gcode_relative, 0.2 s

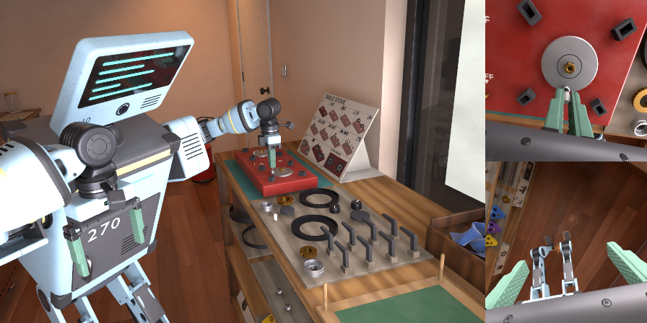R 352 -175 1110, 0 0 -100, 0 -100 0, 110. L 187 608 992, 0 0 -100, 74 -67 0, 9. Base. Camera 929 -491 1479, -59 74 -33, 79 60 -8

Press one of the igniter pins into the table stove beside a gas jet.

T2 G91 G1 X-0.4 Y1.2 Z-3.6 A0.0 B0.0 C0.0 S0.0
